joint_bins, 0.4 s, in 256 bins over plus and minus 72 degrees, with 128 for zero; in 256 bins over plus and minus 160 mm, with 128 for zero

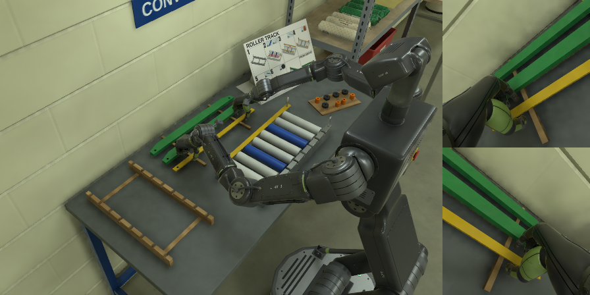R joints 82 25 -108 64 -123 43 -118, 661 -167 33, 0 0 -100, 100 -2 0, 20, tips 15 22 124, 15 71 125, 6 43 74, -10 40 66, -21 39 60. L joints 52 17 -42 61 27 -63 26, 670 170 34, 0 0 -100, -100 3 0, 20, tips 15 -22 124, 16 -72 125, 7 -43 74, -10 -41 66, -21 -39 60. Torso joints 472. Base. Camera -130 945 1156, 45 -55 -70, -77 -63 0

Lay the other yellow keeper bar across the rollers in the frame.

127 127 128 127 127 127 128 54 128 128 128 128 128 128 128 128 128 128 128 128 128 128 128 127 128 128 127 127 130 128 54 128 128 128 128 128 128 128 128 128 128 128 128 128 128 128 128 128 128 128
